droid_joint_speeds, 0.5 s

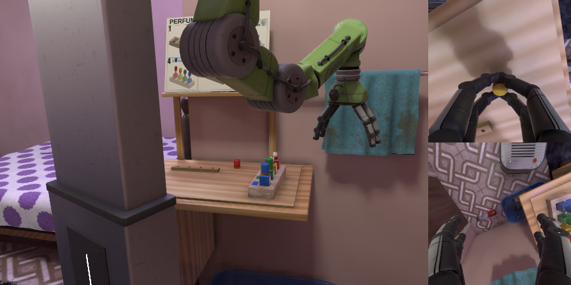R joints 6 -25 74 65 120 148 23, 459 -234 238, 2 0 -100, -1 100 0, 126, tips 18 -74 147, 18 74 147, -18 74 147, -18 -74 147. L joints 53 -2 22 73 142 115 -2, 321 514 52, 0 0 -100, 3 100 0, 0, tips 19 3 146, 18 -4 145, -18 -6 147, -18 6 147. Torso joints 826. Base. Camera -461 -593 472, 72 65 -24, 66 -75 -4

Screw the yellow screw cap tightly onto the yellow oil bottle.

[0.00, 0.00, 0.00, 0.00, 0.00, 0.00, 0.00, 0.00, 0.000, 0.000, 0.000, 0.000, 0.000, 0.000, 0.000, 0.000, 0.000, 0.000, 0.000, 0.000, -0.58, -0.21, 0.07, 0.33, -0.16, 0.30, 1.16, 1.00, 0.000, 0.000, 0.000, 0.000, 0.000, 0.000, 0.000, 0.002, -0.001, 0.000, 0.000, 0.000, 0.000, 0.000, 0.000, 0.000]
